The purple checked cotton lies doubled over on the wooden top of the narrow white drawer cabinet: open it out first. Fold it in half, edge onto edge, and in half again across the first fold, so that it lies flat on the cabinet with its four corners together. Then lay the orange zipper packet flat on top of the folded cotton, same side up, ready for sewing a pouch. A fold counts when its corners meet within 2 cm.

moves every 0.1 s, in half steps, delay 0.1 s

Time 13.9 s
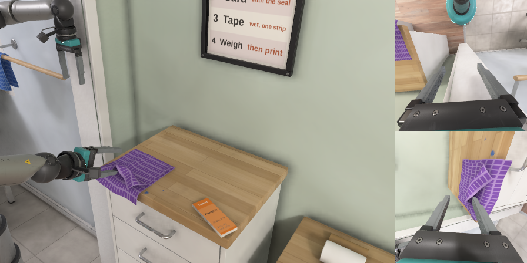C529 R449633446550542576477591465055e381575355 L396602524499600500419500558080e332550541

hold
hold
R500508498
R499514496
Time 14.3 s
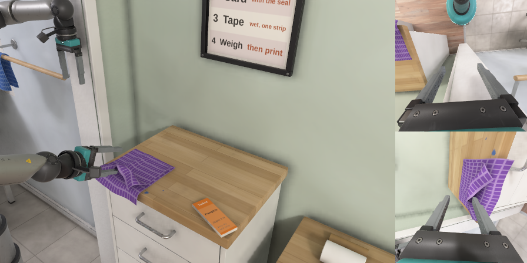C529 R449633447550542576477591465055e382575355 L396602524499600500419500558080e332550541

R504512501
R508508510
R511506517
R511504517
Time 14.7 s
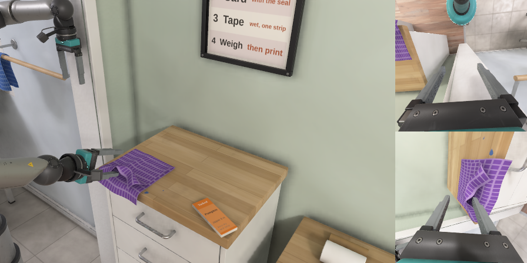C529 R450635447550542576477591465055e383578356 L396602524499600500419500558080e332550541

R508502510
hold
hold
hold
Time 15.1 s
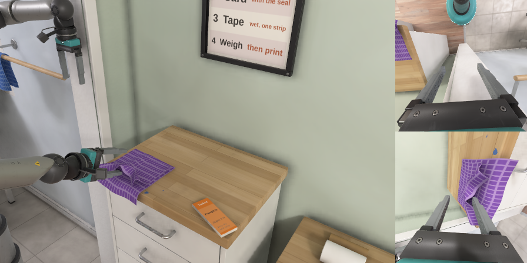C529 R451636449550542575477591465055e385579356 L396602524499600500419500558080e332550541

R492502492
R485504486
R479504483
R480502487502500500500
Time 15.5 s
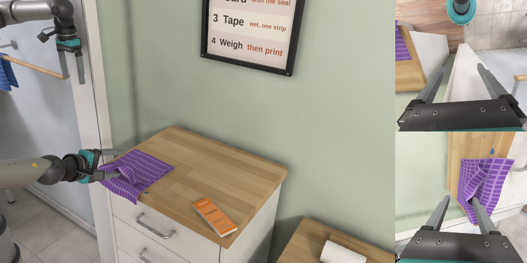C529 R450637448550542575477591465055e383579356 L396602524499600500419500558080e332550541

R489502493
hold
hold
hold
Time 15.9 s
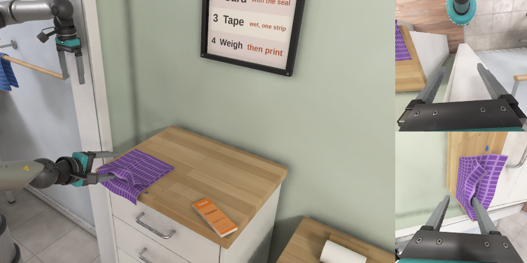C529 R447637446550542576476591465055e380579355 L396602524499600500419500558080e332550541

hold
R502510502486502509460
R503520505472504516460
R501524504469504518460
